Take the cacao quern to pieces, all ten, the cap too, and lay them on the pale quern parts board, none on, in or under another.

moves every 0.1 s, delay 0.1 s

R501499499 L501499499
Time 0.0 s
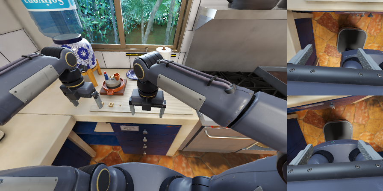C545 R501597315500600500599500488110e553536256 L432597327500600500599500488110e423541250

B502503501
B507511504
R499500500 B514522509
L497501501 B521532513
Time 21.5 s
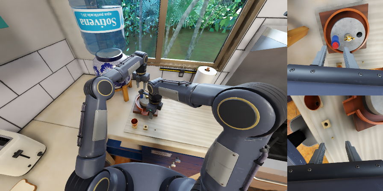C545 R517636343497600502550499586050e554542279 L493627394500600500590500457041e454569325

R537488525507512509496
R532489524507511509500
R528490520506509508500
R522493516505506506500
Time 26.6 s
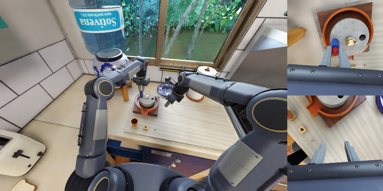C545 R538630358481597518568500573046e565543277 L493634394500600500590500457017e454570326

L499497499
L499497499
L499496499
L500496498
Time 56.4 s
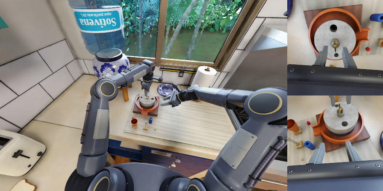C545 R532640374436570531544500590050e581555291 L504639391500600500463500407035e455575329

R501497509
hold
hold
hold
L500507499500500500496
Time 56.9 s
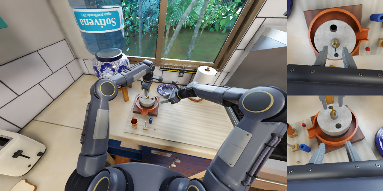C545 R532640376437571532545500589050e580556292 L504639391500600501463500407035e455575329

L501514500500500500493
L501517500
L501515499
L500509499
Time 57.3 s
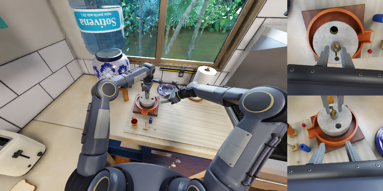C545 R532640376437571532545500589050e580556292 L505644391500600500463500407028e456576330

hold
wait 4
L499500498500500500472
hold
L499500498
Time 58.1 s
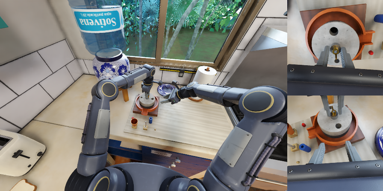C545 R532640376437571532545500589050e580556292 L505646391500600500463500407028e455577330

hold
hold
hold
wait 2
L499499499500495500500
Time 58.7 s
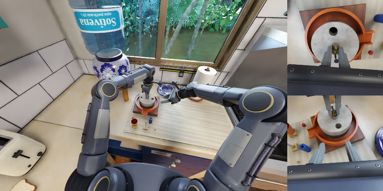C545 R532640376437571532545500589050e580556292 L505646391500600500463500407015e455577330

L499499499500489500500
L499499499500483500500
L498499499500479500500
L498499499500477500500
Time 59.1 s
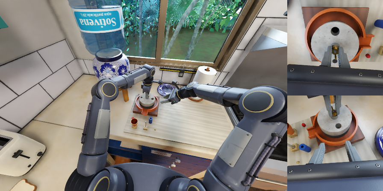C545 R532640376437571532545500589050e580556292 L505646391500600500481500402015e456576330

L498499499500475500500
L498499499500474500500
L498499499500473500500
L498499499500473500500
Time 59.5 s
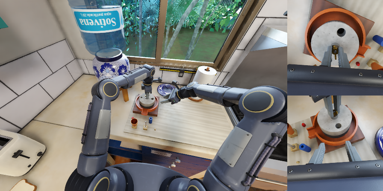C545 R532640376437571532545500589050e580556292 L505646391500600500513500401015e457575329

L498499499500474500500
L498499499500477500500
L498499498500480500500
L498499498500485500500
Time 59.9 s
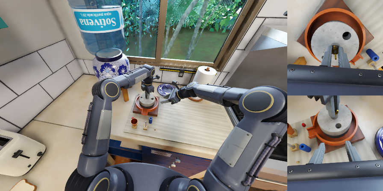C545 R532640376437571532545500589050e580556292 L505646391500600500548500412015e458574328

L498499498500490500500
L498499498500494500500
hold
hold
